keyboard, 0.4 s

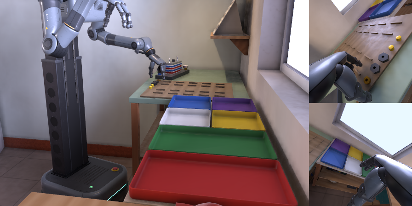R -153 36 1277, 0 100 0, 88 0 -48, 96, tips 17 -13 122, 29 106 123, 6 107 125, -18 107 121. L 20 355 1799, 0 100 0, -86 0 51, 52, tips 17 -1 123, 28 -96 127, 6 -44 75, -13 -40 66. Base. Camera 1198, 0 28 96, 100 0 0

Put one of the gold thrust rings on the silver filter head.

L> d1 f6 x25 thumb 0 -15 -12 index -1 12 -14
